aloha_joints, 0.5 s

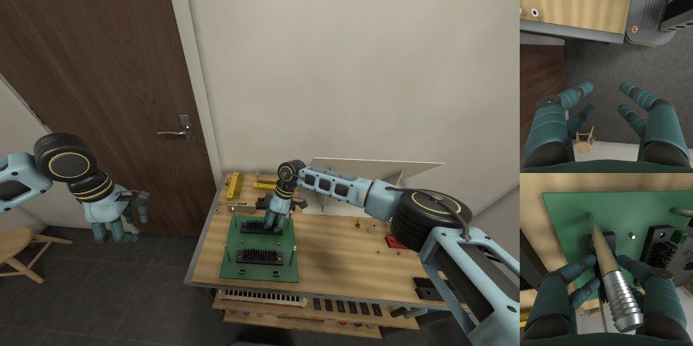R joints 79 16 -96 68 -77 75 50, 490 -10 76, -22 24 -95, -97 -1 22, 26, tips 19 -20 131, 19 21 131, -19 17 130, -19 -17 130. L joints 65 91 -56 129 97 -97 44, 349 348 234, 0 0 -100, -99 -11 0, 34, tips 19 25 131, 19 -25 131, -19 -25 130, -19 25 131. Torso joints 679. Base. Head 4 41. Camera 137 7 627, 75 5 -66, 7 -100 0
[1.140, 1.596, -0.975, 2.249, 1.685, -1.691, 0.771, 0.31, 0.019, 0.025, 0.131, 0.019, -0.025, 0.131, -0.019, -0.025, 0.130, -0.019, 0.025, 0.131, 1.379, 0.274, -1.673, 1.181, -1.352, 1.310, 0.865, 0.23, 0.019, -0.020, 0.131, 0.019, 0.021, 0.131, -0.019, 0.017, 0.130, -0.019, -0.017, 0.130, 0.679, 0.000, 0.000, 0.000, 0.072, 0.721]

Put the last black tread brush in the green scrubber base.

[1.141, 1.596, -0.975, 2.250, 1.685, -1.691, 0.772, 0.31, 0.019, 0.025, 0.131, 0.019, -0.025, 0.131, -0.019, -0.025, 0.130, -0.019, 0.025, 0.131, 1.402, 0.271, -1.669, 1.192, -1.349, 1.334, 0.887, 0.09, 0.018, -0.010, 0.127, 0.019, 0.001, 0.122, -0.020, 0.007, 0.127, -0.020, -0.004, 0.125, 0.679, 0.000, 0.000, 0.000, 0.072, 0.721]
